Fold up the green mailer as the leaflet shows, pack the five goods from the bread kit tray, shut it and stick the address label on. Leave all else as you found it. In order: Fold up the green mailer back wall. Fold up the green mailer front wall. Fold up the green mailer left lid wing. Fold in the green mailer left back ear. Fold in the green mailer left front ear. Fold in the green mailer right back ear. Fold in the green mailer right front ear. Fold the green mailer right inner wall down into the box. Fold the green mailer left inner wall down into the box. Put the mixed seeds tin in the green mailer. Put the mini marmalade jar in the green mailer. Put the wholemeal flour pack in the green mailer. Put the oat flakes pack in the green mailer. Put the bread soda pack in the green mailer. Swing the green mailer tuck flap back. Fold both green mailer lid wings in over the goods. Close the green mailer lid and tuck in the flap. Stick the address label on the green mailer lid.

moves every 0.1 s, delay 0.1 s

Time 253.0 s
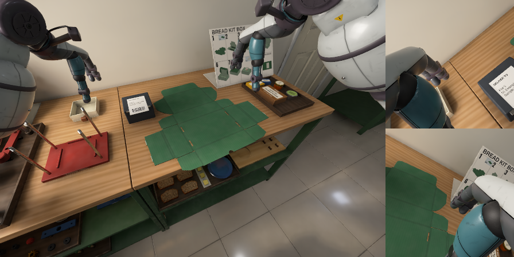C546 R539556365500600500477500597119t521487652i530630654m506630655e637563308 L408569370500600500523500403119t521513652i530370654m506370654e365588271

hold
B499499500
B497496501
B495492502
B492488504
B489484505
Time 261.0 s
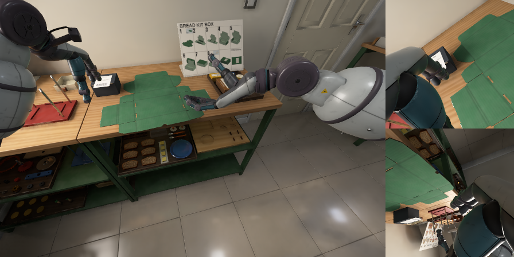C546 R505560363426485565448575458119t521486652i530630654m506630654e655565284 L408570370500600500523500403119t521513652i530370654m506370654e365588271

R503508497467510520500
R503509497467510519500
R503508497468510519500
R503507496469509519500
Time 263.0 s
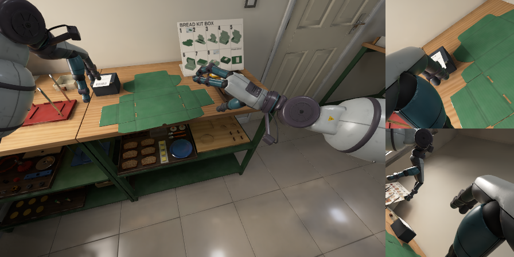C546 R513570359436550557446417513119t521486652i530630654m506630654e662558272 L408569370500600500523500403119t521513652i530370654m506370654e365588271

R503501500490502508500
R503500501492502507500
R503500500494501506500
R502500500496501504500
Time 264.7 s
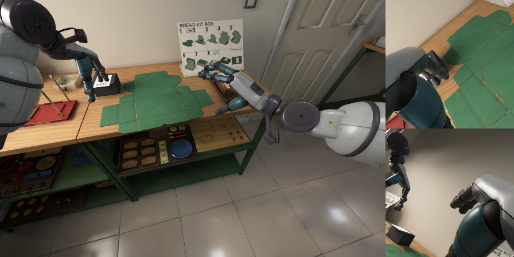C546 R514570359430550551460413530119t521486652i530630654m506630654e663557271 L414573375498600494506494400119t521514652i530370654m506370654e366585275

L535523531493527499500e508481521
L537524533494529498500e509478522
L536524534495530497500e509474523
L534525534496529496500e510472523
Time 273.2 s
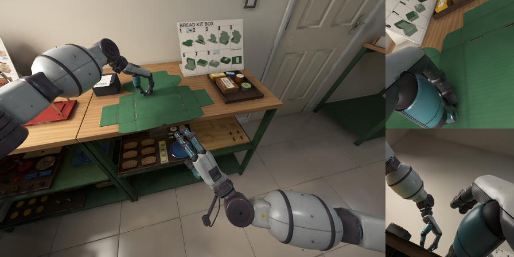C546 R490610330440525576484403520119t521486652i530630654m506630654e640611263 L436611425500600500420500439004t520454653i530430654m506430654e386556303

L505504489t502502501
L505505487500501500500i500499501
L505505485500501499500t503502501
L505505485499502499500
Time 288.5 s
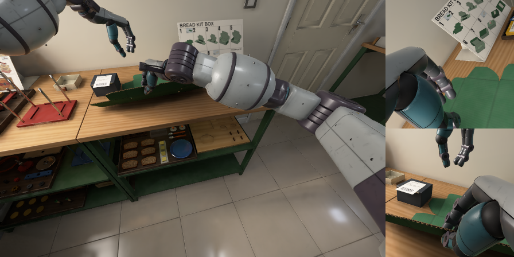C546 R452582384452587510472474592000t522550652i530567653m506573654e596571334 L425557429505599511458512410026t521465653i530419654m506419654e374531296

R503513490485500496500 L510471509504490499500t500501500i500499500m500499500e506481503
R503513491485500496500 L506483506502494499500t500504500i500496500m500496500
R502513493486500496500 L503491503501497500500t500507500i500493500m500493500
R501514493486500495500 Lt500510500i500490500m500490500
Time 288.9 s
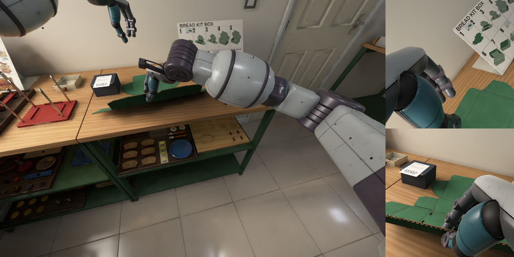C546 R454588378457590493471494596000t522550652i530567653m506573654e595571335 L430545432504599516472516405033t521469653i530415655m506415655e377524298

R500514493486500496500t505524490m500491497 Lt500511500i500489500m500489500
R500515495486500496500e494498504 Lt500510500i500491500m500491500
R501516496486500496500
R501516498486501496500
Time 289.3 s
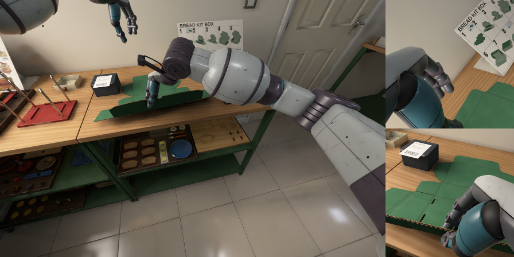C546 R454593375462590477471512595000t522550652i530567653m506573654e592570336 L430544432504599516473517405058t521481653i530403655m506402655e377524297

R501516498487501496500
R501517498487500496500
R500517498487500496500
R499517499487501497500
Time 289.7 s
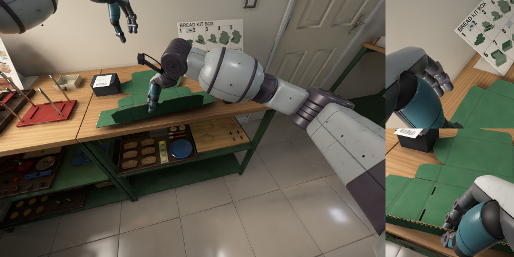C546 R455598374466587464473528592000t523550652i530567653m506573654e589570337 L430544432504599516473517405061t521483653i530401655m506401655e377524297

R499517501488501497500
R499515502489500497500
R498511501491500497500
R499507501
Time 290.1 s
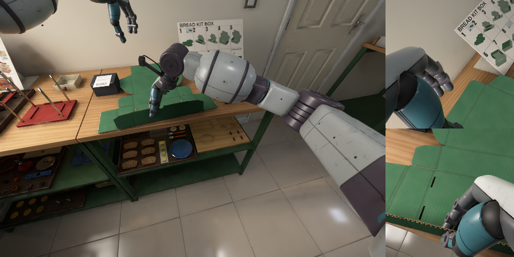C546 R454605373470581449474544586000t523550652i530567653m506572654e584573337 L430544432504599516473517405061t521483653i530401655m506401655e377524297

R500505500497501499500t505525489i499488495m500493498
hold
hold
hold
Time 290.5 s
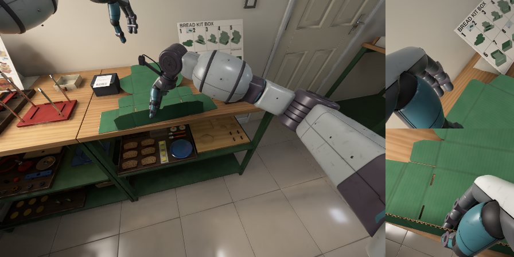C546 R454605374471580447475547585000t523550652i530567653m506572654e583573338 L430544432504599516473517405061t521483653i530401655m506401655e377524298

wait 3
R501504499
R501504502498500500500
R500504504497500499500
R499504506495500499500e495497502
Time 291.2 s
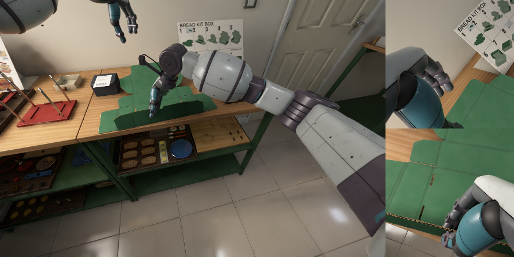C546 R454606374471579446475548584000t523550652i530567653m506571654e582573338 L430544432504599516473517405061t521483653i530401655m506401655e377524298

R499504508495501499500
R498504509495501499500
R498504509495500498500
R497505508494500498500
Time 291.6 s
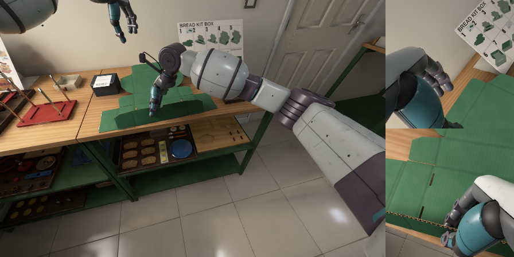C546 R454606377472575440476555580000t523550652i530567653m506570654e579572339 L430544432504599516473517405061t521483653i530401655m506401655e377524298

R497505507494500498500
R498505505495500498500
R498505504497500499500
R499504503498500499500
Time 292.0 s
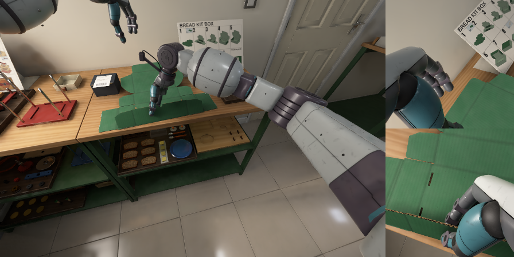C546 R453607379474571435477561576000t524550652i529567653m506570654e575571340 L430544432504599516473517405061t521483653i530401655m506401655e377524298

hold
hold
hold
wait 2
R500503500501501500500
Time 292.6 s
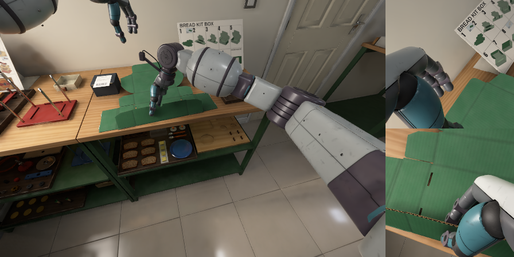C546 R453607379474571434477561576000t524550651i529568653m506570654e574571340 L430544432504599516473517405061t521483653i530401655m506401655e377524298

R500502500502501500500
R501502498504500501500
R501501497507500502500
R502499495510500503500
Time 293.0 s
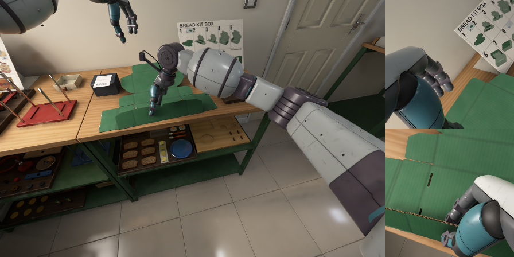C546 R453607379473573437477558578000t524551651i530568653m506570654e576572340 L430544432504599516473517405061t521483653i530401655m506401655e377524297

R502498494513500504500
R503498493514500504500
R503498493514500505500
R503498493514500505500e523502493
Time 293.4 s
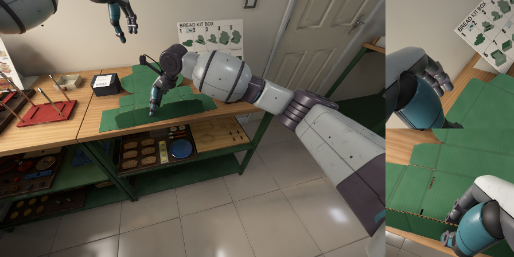C546 R454606377468582453474541588000t524551651i530568654m506570654e584573337 L430544432504599516473517405061t521483653i530401655m506401655e377524298

R503498492514500505500
R502497492514500504500
R502497492514500504500
R502497491513500504500
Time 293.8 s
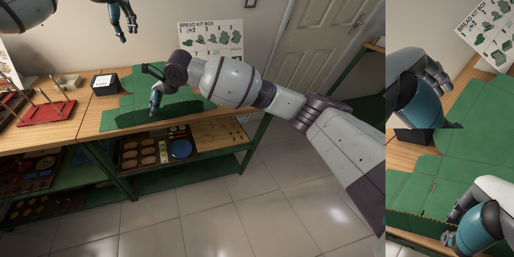C546 R454605374464587467472524593000t524551651i530568654m506570654e590574335 L430544432504599516473517405061t521483653i530401655m506401655e377524297

R503499490511501504500
R503499488508501503500
R503501487505502502500
R504500486503502501500
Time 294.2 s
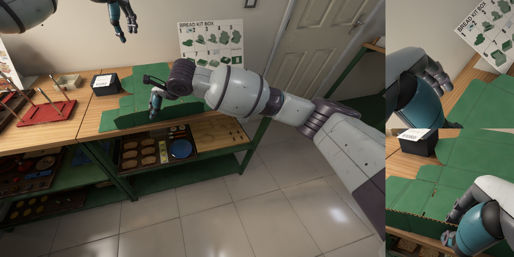C546 R455604371460589480473509596000t524551651i530568654m506570654e596576332 L430544432504599516473517405061t521483653i530401655m506401655e377524297

R504500485501502500500
R504500484501502500500e506500497
R503500484500502500500
R503500484500502500500
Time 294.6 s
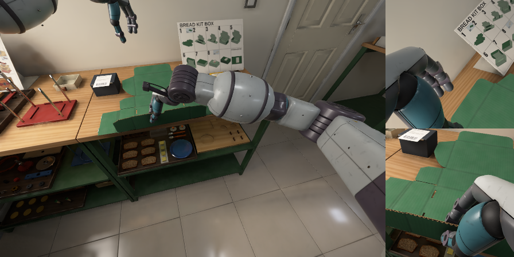C546 R457605365458589484476506597000t524551651i530568654m506570654e599578330 L430544432504599516473517405061t521483653i530401655m506401655e377524297

R503500485500502500500
R504501488501502500500
R503500490501502500500
R502501493
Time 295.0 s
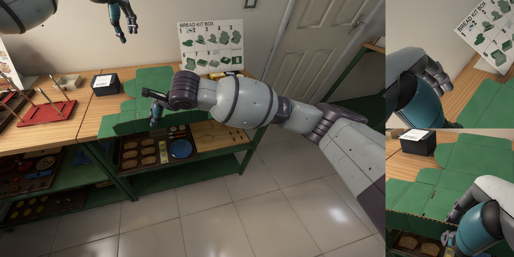C546 R458605360457589486479505598000t524551651i530568654m506570654e600579329 L430544432504599516473517405061t521483653i530401655m506401655e377524297

R500500496500500500500t503518492i500489496m500496498
Rt501506498i500496499m500499500
Rt500499500i500501500m500501500
hold
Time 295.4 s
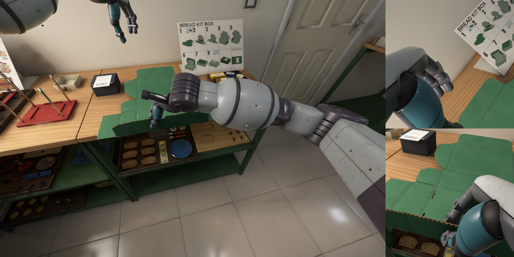C546 R458604358457589487479504598000t524550652i530569654m506571654e601579329 L430544432504599516473517405061t521483653i530401655m506401655e377524297

Ri500501500m500501500
Rt500500499i500501500m500501500
Ri500502500m500501500
Rt500495500i500506500m500505500
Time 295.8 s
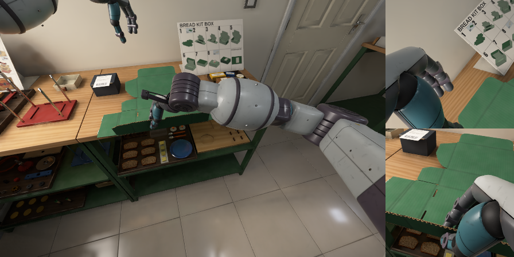C546 R458604358457589487479504598004t523547652i530570654m506573654e601579329 L430544432504599516473517405061t521483653i530401655m506401655e377524297

Rt499491501i500507501m500507500
Rt499489502
Rt499494501m500502500
Rt499498501i500501500
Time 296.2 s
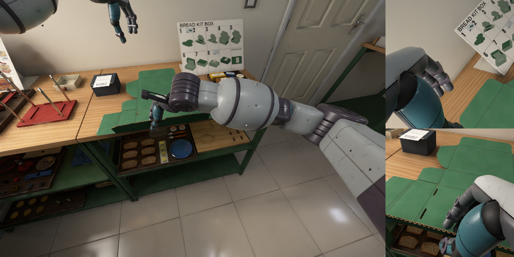C546 R458605358457589487479504598020t522538653i530577655m506580654e601579329 L430544432504599516473517405061t521483653i530401655m506401655e377524297

Rt499499500i500502500m500501500
Rt499495500i500506500m500504500
hold
hold
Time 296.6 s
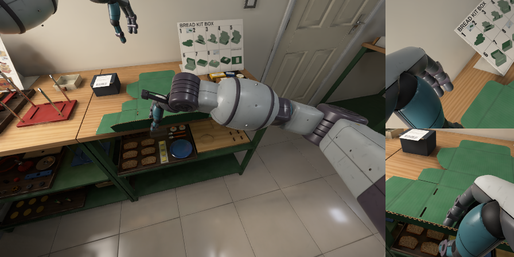C546 R458605358457589487479504598027t521534653i530582655m506582654e601579329 L430544432504599516473517405061t521483653i530401655m506401655e377524297

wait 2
Rt500499500i500501500m500501500
Rt500495500i500504500m500505500
Ri500505500
hold
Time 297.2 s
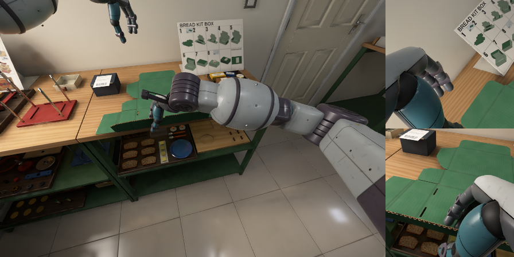C546 R458605358457589487479504598035t521531653i530585655m506586654e601579329 L430544432504599516473517405061t521483653i530401655m506401655e377524297

hold
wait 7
R500501500m500501500 L500500500500499499500
R501501500t501499500i500501500 L499501500i500499500
R502502501501500498500t501496500i500503500m500504500 L498503499499496497500t501501500i500498500m500499500
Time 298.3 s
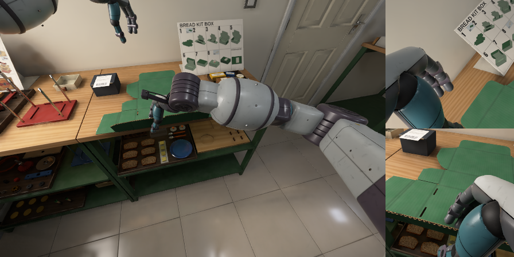C546 R458605358457589487479504598040t521528653i530588655m506588654e601579329 L430544432505599516473517405061t521483653i530401655m506401655e377524297

R502501502501500497500t500498500i500501500m500501500 L497506498498492494500i500499500
R502502503501500496500t500496500i500504500m500504500 L495508496497489491500t500503500i500498500m500497500
R503502504501499495500t500499500i500501500m500501500 L492510494497487490500t500502500i500499500m500499500
R504502504501499494500t500495500i500505500m500505500 L491511493496486489500t500503500i500497500m500497500
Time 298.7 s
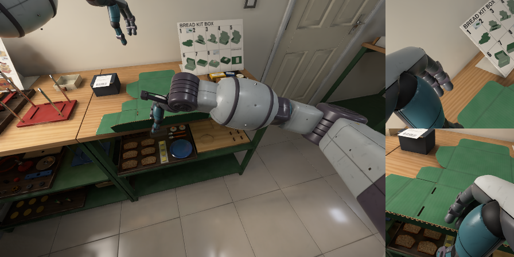C546 R460606359461591488479504598046t521525653i530591655m506591655e600578330 L429546431512598514486516402065t521485653i530400655m506399655e374526295

R504502504501499494500t500499500i500501500m500501500 L491512493496485488500t500501500i500499500m500499500e488505490
R503502504502500494500t500496500i500504500m500504500 L492512493496485488500t500504500i500496500m500496500
R504503504502500494500t500499500i500501500m500501500 L492511493496485489500t500501500i500499500m500499500
R504503503501500495500t500495500i500504500m500504500 L493511494496486489500t500504500i500496500m500496500
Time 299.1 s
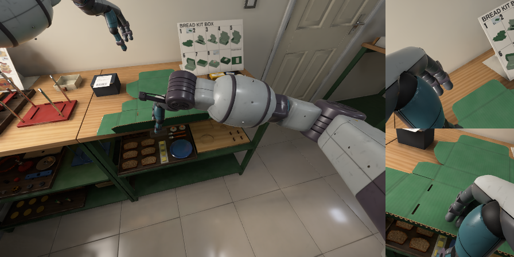C546 R461607361468594489478504598051t521523653i530594655m506594655e599577331 L426551429523596513506512401069t521486653i530398655m506397655e370528292

R504503504501499495500t500499501i500501500m500501500 L492510494496486489500t500501500i500499500m500499500
R504502504501499494500t500496500i500504500m500504500e496492505 L492511493496486488500t500504500i500496500m500496500
R503502503502499494500t500499500i500501500m500501500 L493510493496485488500t500501500i500499500m500499500
R503502503502500495500t500496500i500504500m500504500 L491510492496485489500t500504500i500496500m500496500
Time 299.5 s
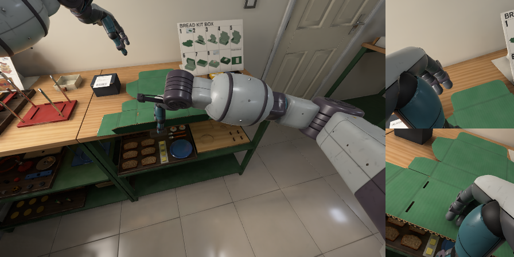C546 R463608362476597491478504597059t521519653i530598655m506598655e597574333 L424555425537592514529502404076t521490653i530394655m506394655e365532288

R503502503501500495500t500499500i500501500m500501500 L492509492496486489500t500502500i500499500m500499500e491504491
R504502503501500495500t500496500i500504500m500504500 L493511492496486489500t500505500i500496500m500496500
R505502503501500495500t500499500i500501500m500501500 L493511493496486489500t500502500i500499500m500499500
R504503502501500496500t500495500i500504500m500504500 L494513493496485489500t500504500i500496500m500496500
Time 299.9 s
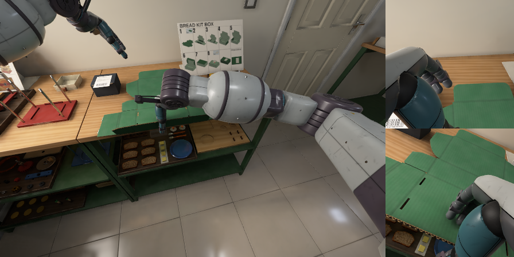C546 R465609364483598493478503597064t521516653i530601655m506601655e595572334 L421559423548586518548491412082t521493653i530391655m506391655e362535285

R503502502501500497500t501499500i500501500m500501500 L494512493496485489500t500501500i500498500m500498500
R502502501500500498500t501496500i500504500m500504500 L494512492496486488500t500504500i500496500m500496500
Rt500494500i500506500m500506500 L492511492496486488500t500502500i500498500m500498500e492506491
R500500500500500499500t500490500i500510500m500510500 L492511491496486489500t500504500i499496500m500496500
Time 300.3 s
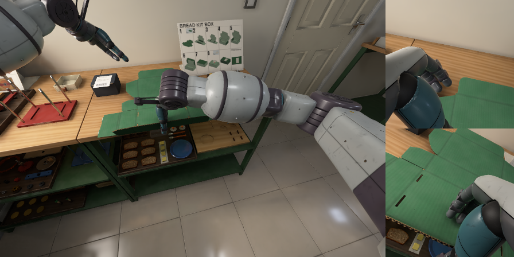C546 R466610364486599493478504597070t521513653i530604655m506604655e595572334 L419564420557578524562478424088t521496653i530388655m506388655e359539281

Rt500488500i500511500m500511500 L492511491496486489500t500502500i499498500m500498500
Rt500488500i500511500m500511500 L494511492496486489500t500504500i500496500m500496500
Rt500488500i500511500m500511500 L494510493495485488500t500502500i500498500m500498500
Rt500490500i500507500m500511500 L494510492495485488500t500504500i500497500m500496500
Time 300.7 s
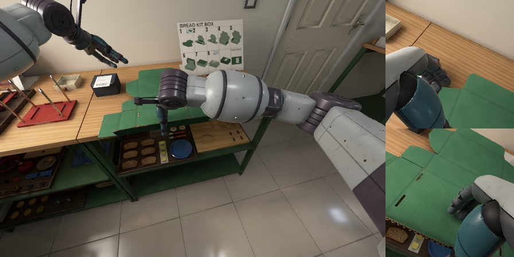C546 R466610364487599493478504597098t521499653i530617655m505617655e595572334 L416568417563570532571464440096t521500653i530384655m506384655e356542278

Rt500490499i500507500m500511500 L494512491496486489500t500502500m500498500e493505491
Rt500493499i500506499m500508500 L494513491496486489500t500503500i500497500m500497500
Ri500506499 L494511492496486489500m500498500
L495510491496486488500t500503500i500497500m500497500
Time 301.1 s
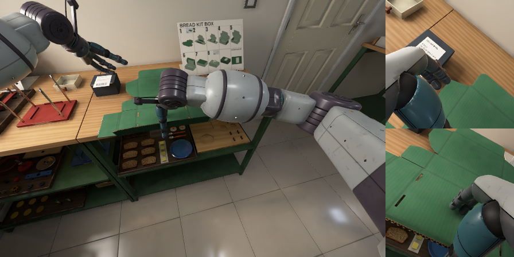C546 R466610364487599493478504597119t521488652i530627654m505629655e594572334 L414571414567562542574449457102t521504653i530381655m505381655e353544274

L496512491496486489500
L495513492496486489500t500503500i500497500m500497500
L494513494496487489500
L493517496496488489500i500498500m500497500
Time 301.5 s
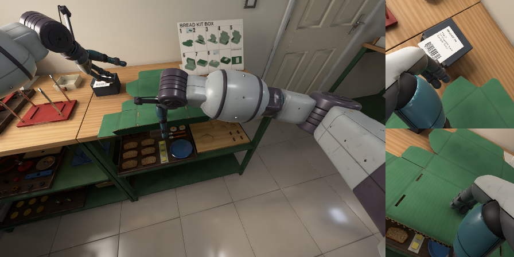C546 R466610364487599493478504597119t521486652i530628654m505630655e594572334 L412575411567555551573437473108t521506653i530378655m505379655e352547271

L495522498497491490500e497510494
L496526501498494490500
L496529504498496491500
L496529505499496491500
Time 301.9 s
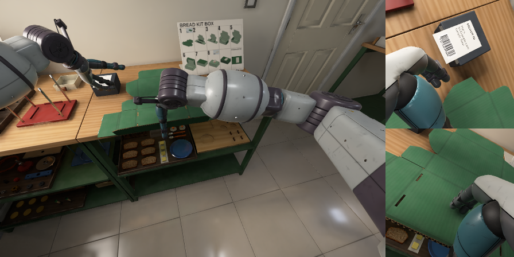C546 R466609364487599493478504597119t521486652i530627654m505630655e594571334 L410582411567547558565426485111t521508653i530376655m505376655e351551269

L497529505499497491500
L497526504499497492500e501513498
L497522504499498494500
L498514502500498497500
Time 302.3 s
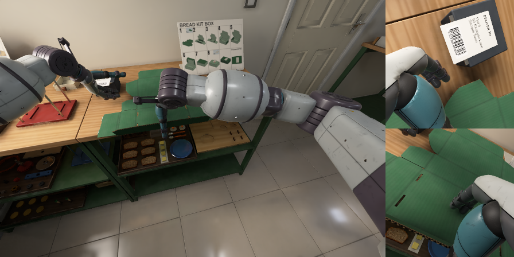C546 R466609364487599493478504597119t521486652i530627654m505630655e595571334 L409594413570539560556417490112t521508653i530376655m505376655e352558268

L498507501500499498500
hold
hold
hold
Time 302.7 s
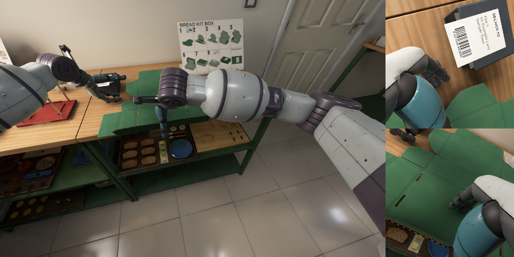C546 R466609364487599493478504597119t521486652i530627654m505630655e594571334 L408597413570538561553416490112t521508653i530376655m505376655e352559268

hold
R500502500
R500505500
R499507500
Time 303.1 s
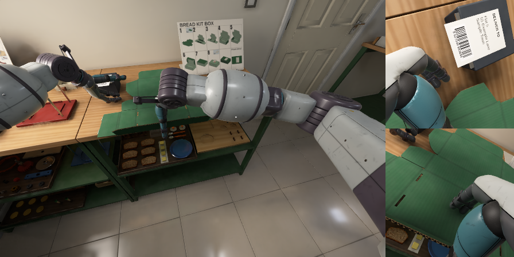C546 R466609364487599493478504597119t521486652i530627654m505630655e594572334 L408597413570538561554416490112t521508653i530376655m505376655e352559268

R499508499
hold
Rm501500500
hold
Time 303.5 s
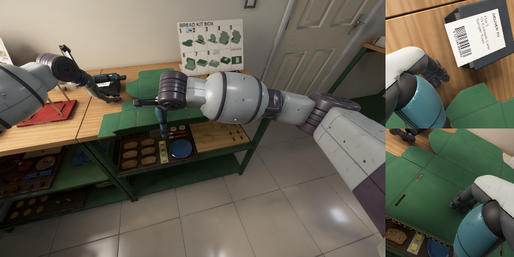C546 R466610364487599496478502598119t521486652i530627654m505630654e594572334 L408597413570538561554416490112t521508653i530376655m505376655e351559268

R499507500
Rm501500501
hold
hold
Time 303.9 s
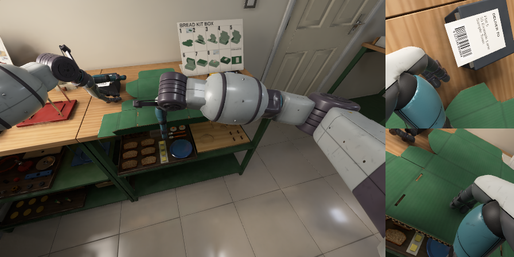C546 R466610364487599496479501598119t521487652i530627654m506630654e594573334 L408597413570538561554416490112t521508653i530376655m505376655e351559268

R499507500m501500502
hold
Rm501501502
hold
L500502503499500499500
L502501507497499497500
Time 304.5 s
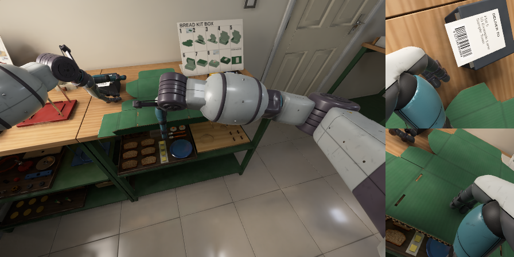C546 R466610365487599497479500598119t521487652i530627654m506630655e594573335 L408597414570538561554416490112t521508653i530376655m505376655e352559269

L503501511494498495500
L505501514492497492500
L507503516491496491500
L509502517492496492500
